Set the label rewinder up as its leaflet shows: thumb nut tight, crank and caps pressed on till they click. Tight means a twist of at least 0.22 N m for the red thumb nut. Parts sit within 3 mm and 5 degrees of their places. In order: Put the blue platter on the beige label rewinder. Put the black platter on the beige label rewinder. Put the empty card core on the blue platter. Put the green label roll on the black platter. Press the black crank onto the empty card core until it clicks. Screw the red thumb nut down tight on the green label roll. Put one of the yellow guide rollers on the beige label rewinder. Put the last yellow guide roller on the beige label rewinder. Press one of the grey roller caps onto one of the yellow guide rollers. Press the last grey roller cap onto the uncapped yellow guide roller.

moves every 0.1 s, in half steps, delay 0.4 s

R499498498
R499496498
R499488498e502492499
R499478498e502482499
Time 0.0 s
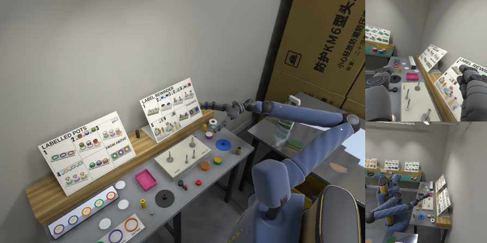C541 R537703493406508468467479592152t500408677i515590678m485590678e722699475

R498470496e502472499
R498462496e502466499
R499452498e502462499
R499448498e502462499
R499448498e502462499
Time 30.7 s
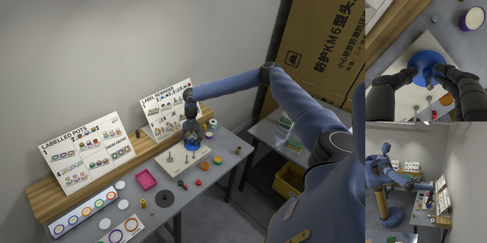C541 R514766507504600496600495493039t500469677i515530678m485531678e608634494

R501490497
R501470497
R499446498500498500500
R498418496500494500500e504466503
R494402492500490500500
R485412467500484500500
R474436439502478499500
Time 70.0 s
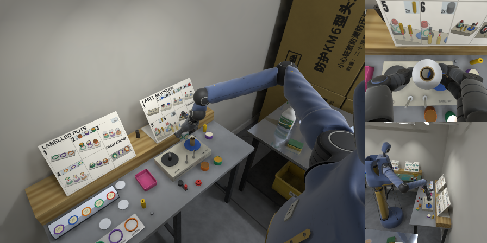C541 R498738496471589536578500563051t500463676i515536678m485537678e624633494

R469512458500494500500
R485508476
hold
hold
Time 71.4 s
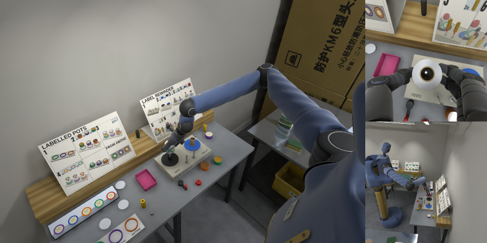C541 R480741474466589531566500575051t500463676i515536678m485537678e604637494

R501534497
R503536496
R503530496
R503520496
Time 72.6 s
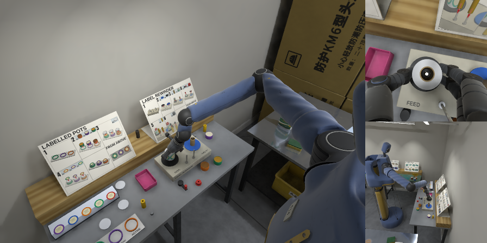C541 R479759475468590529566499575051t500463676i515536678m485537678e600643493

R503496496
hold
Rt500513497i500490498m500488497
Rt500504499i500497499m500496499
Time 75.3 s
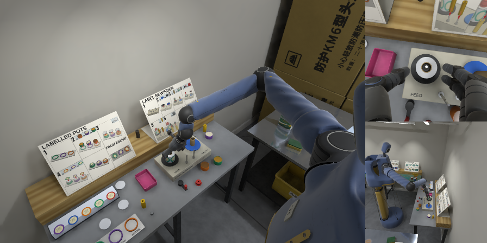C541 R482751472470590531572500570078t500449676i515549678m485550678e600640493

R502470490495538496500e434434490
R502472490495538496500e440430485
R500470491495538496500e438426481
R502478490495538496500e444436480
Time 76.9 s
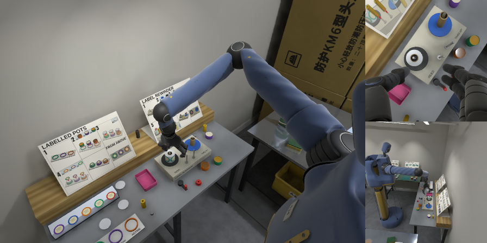C541 R487739462510596526594500466078t500449676i515549678m485550678e562606484

R506512486496536502500
R506512486496536505500
R508512485496536505500
R509512486497536504500
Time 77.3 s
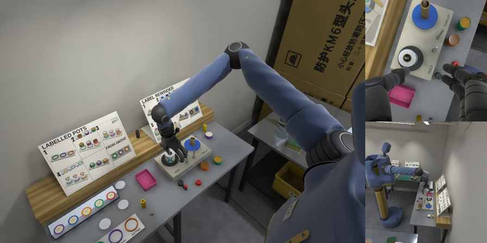C541 R488742459514597519581500442078t500449676i515549678m485550678e560605483

R506510486497536504500
R506512486498536505500e515516508
R508514485498536505500
R508512485498536505500
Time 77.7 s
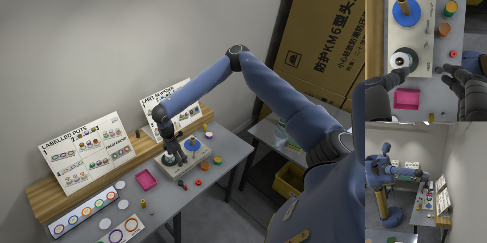C541 R489745456516598512562499422078t500449676i515549678m485550678e562609484

R507512487498536505500
R507514487498536505500
R509516486498538505500
R506514486498536505500
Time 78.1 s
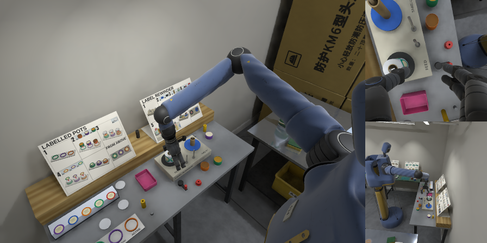C541 R490748454515599507542500409078t500449676i515549678m485550678e565613486

R506514486498536505500
R508516485501536506500e523520508
R506516486501536506500e519520506
R506516486501536506500e519520506
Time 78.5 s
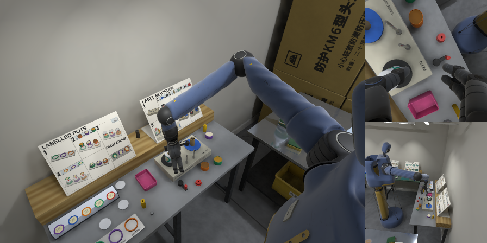C541 R492752451512599502511500401078t500449676i515549678m485550678e570618488

R509518486501536506500
R506518486501536506500e524536507
R508520485502536504500e523540506
R508522485502536504500e515534503
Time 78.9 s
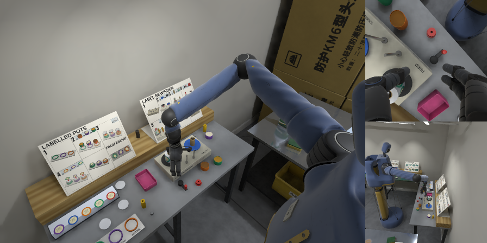C541 R493756448508600499484500401078t500449676i515549678m485550678e574622489

R508522485503536505500e513524502
R505522484503534505500
R508524485504526503500
R506518486502514504500
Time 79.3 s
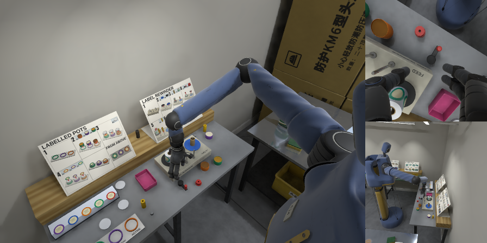C541 R494761445504600498457500410078t500449676i515549678m485550678e578628490

R505514488501506502500
R503508494
R503502496
hold
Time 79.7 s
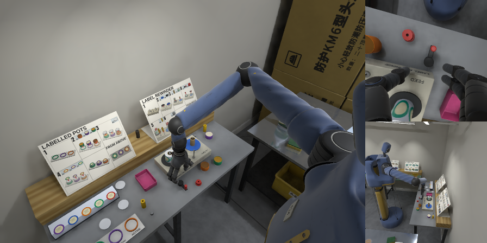C541 R495766443501600499438500422078t500449676i515549678m485550678e579632490

hold
hold
R502516495t500509500i500491500m500492500
R504534491t500512500i500488500m500488500
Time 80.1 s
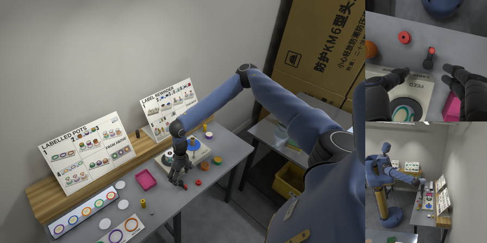C541 R496769441500600500434500425078t500449676i515549678m485550678e579634490

R505540493t500512500i500488500m500488500
R503536494t500502500i500498500m500498500e494520497
R503528496t500511498i500492499m500492499e496516497
R503518496t500502500i500499500m500498500e499514498
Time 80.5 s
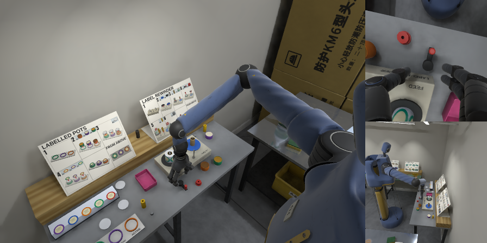C541 R496772441500600500434500425069t500454676i515545678m485546678e578635490

R503510496t500511498i500492499m500491499e499510498
R501506497t500498501i500500501m500499500e500504500
hold
hold
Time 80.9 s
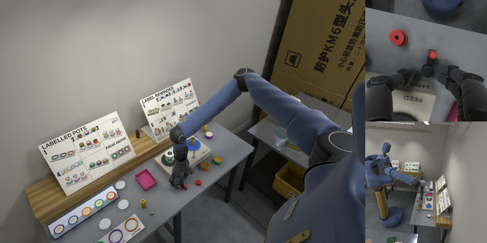C541 R496779440500600500435500424048t500465676i515535677m485536678e577640489

hold
hold
Rt500505500i500495500m500496500
hold
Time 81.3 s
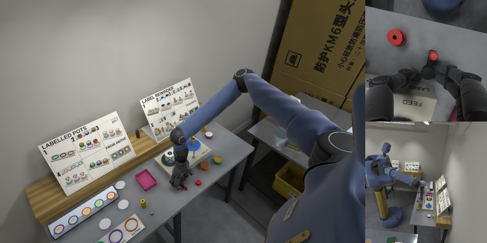C541 R496781440500600500434500424045t500466676i515533678m485533678e576640489

Rt500505500i500495500m500496500
Rt500505500i500495500m500496501
Rt500505500i500495500m500496501
Rt500505500i500495500m500495500
Rt500505500i500495500m500494500
Rt500505500i500495500m500494500
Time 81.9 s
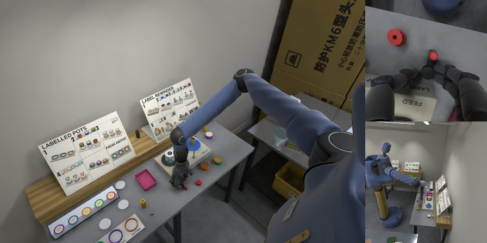C541 R496781440500600500434500424038t500469676i515530678m485530678e576640489

Rt500499500i500498500m500499500
Rt500504498i500496498m500496498
Rt500510496i500493497m500493497
Rt500514495i500491497m500491497
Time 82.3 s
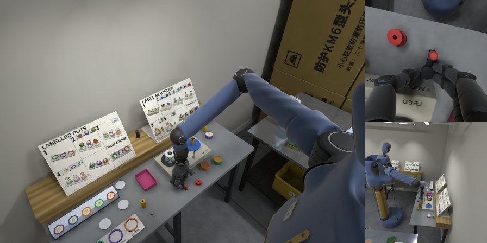C541 R496781440500600500434500424027t500475677i515524678m485526678e576640489

R501494497
R501488497m500491497
R502472499
R503454501500498500500
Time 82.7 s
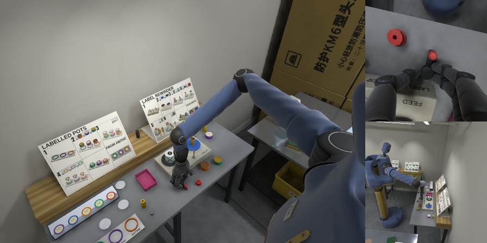C541 R496781440500600500434500424024t500476676i515522678m485524678e576640489

R502438504500490500500
R502426508500476500500
R504424512500466500500e519456506
R506428515499464498500e519454506
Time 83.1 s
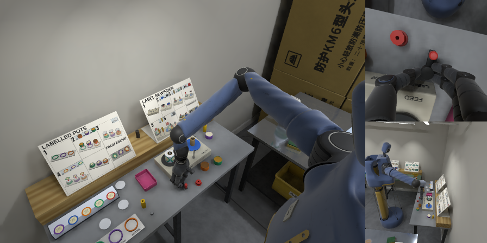C541 R497778440500600500435500424024t500477676i515522678m485524678e577639490

R506436520499464498500
R507444526502464499500
R511450533502462499500
R513458538499462498500
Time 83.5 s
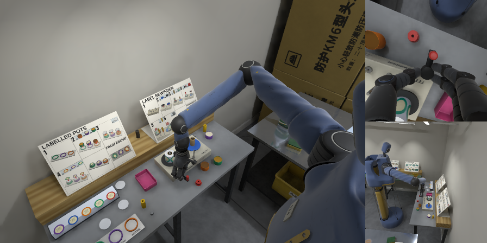C541 R497762443499600500450500413024t500477676i515522678m485524678e582631491

R516466543499464498500
R515472544500464500500e534480505
R515476546502464499500
R515478546502464499500
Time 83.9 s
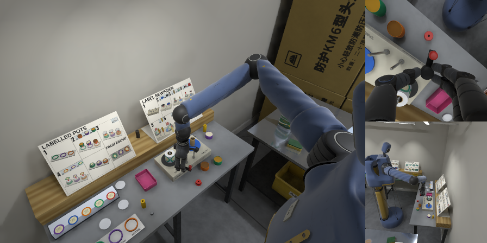C541 R499751450500600500477500403024t500477676i515522678m485524678e588623492

R514480547500464500500
R515482549500464500500
R517486550502464499500
R517488550502464499500
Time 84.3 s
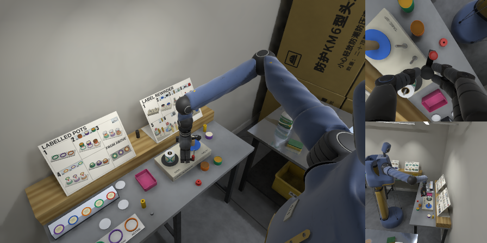C541 R503746460500600500504500400024t500477676i515522678m485524678e595619493

R518488551500464500500e528492501
R517488554501464502500e530488500
R517490554503464501500
R519492558502464499500
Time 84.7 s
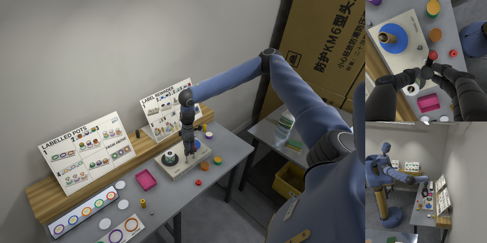C541 R506743471501600500531500405024t500477676i515522678m485524678e602617494

R520496559502464499500
R521504566503464501500
R521512561501470502500
R516518548500480500500
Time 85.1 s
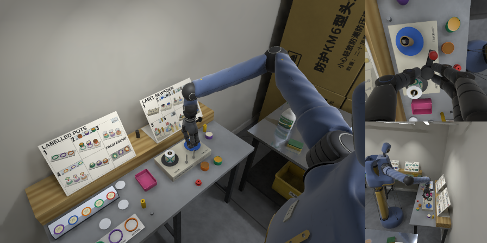C541 R509741484500600500556500417024t500477676i515522678m485524678e609615494

R509514529502490499500
R503504510
hold
hold
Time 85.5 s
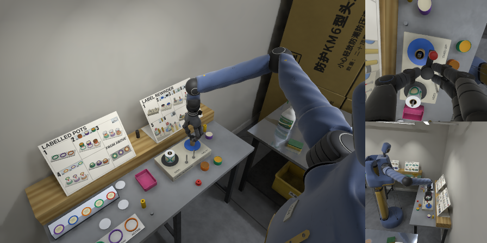C541 R514743498500600500574500433024t500477676i515522678m485524678e614616494

hold
hold
R501498497
Re496494500
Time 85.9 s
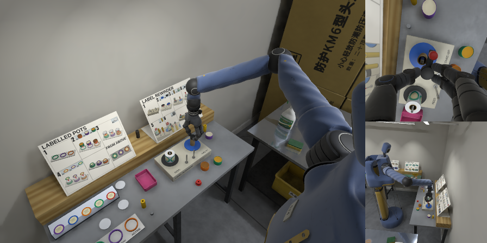C541 R514745501501600501576500435024t500477676i515522678m485524678e614617494

hold
hold
R502500512500496500500
R501504527502494499500
R501510527504494500500
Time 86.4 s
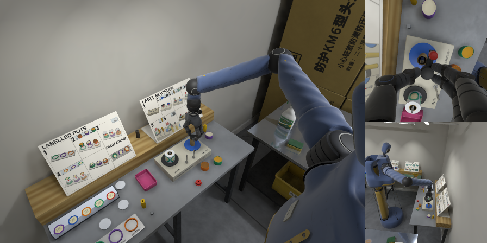C541 R515745501501600501576500435024t500477676i515522678m485524678e614616494

R500512518
R502514508502498499500
R502514499
R501514497
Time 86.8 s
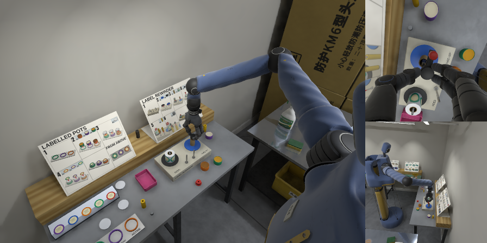C541 R515746504501600501578500437024t500477676i515522678m485524678e613616494

R501514497501500502500
R501516497
R503516496
R501508497
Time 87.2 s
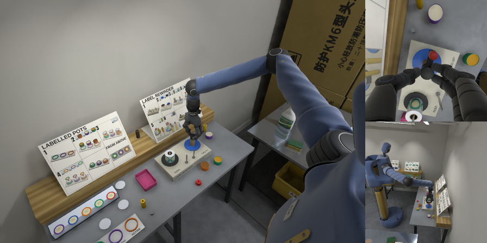C541 R515750507501600502579500439024t500477676i515522678m485524678e611618494

hold
R501504497
R501500497
R503498496
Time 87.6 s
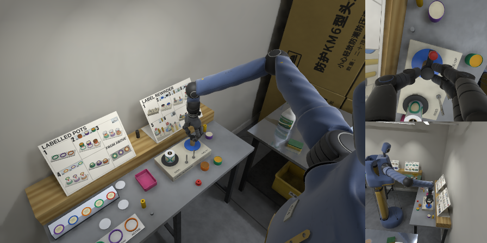C541 R514753507501600503579501439023t500477676i515522678m485523677e611619495

R503496496
hold
R501496497
hold
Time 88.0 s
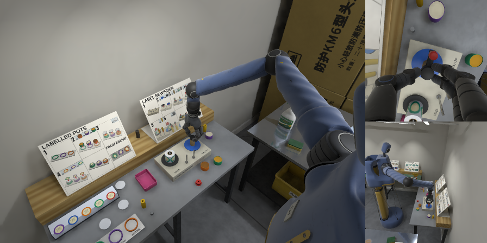C541 R514753507501600503579501439023t500477676i515522678m485524677e611619495

hold
Rt500509497i500493498m500493498
R501494497t500507498i500494498m500494499
R501492497t500506498i500495498m500495499
R501490497i500496499
Rt500505499m500495499
Ri500496499m500496499
hold
Ri500496499
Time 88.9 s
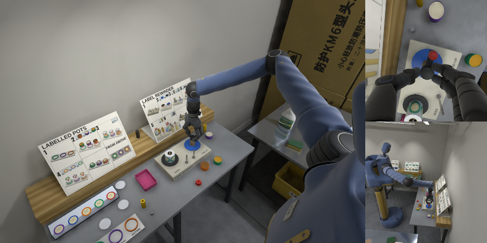C541 R514753507501600503579501439024t500477676i515522678m485524678e611619495

Rt500504499i500497499m500497499
Rt500501500i500499500m500499500
Rt500499500i500501500m500501500
Rt500498500i500502500m500502500
Rt500497500i500503500m500503500
Rt500496500i500504500m500504500
Rt500490500i500510500m500509500
Rm500507500
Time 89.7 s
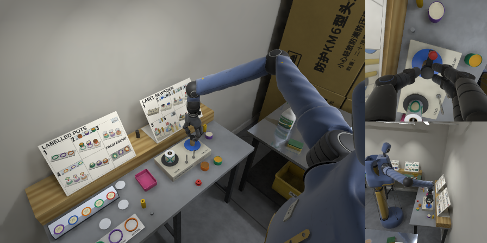C541 R514752507501600503579501439027t500475677i515523678m485525679e612619495

hold
hold
R503492496
R503472496
